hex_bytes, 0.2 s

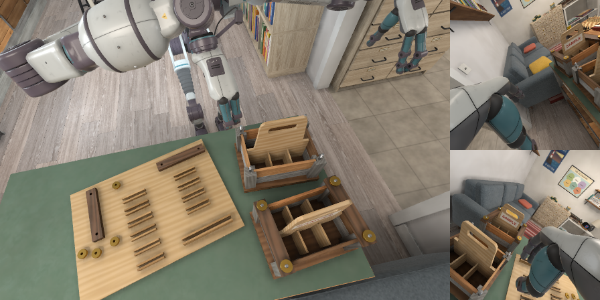R -29 468 391, 1 100 -2, 28 -2 -96, 42, tips 21 27 153, 33 89 154, 9 90 154. L 478 477 605, 1 100 0, -34 1 94, 119, tips 21 14 152, 30 -130 154, 6 -130 154. Camera 1523, -6 86 50, 100 7 0

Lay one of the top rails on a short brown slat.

6047609ED8137F179F9C57FF7EC80080081680180080E8008057FE800800800801000800800800800800800800800800
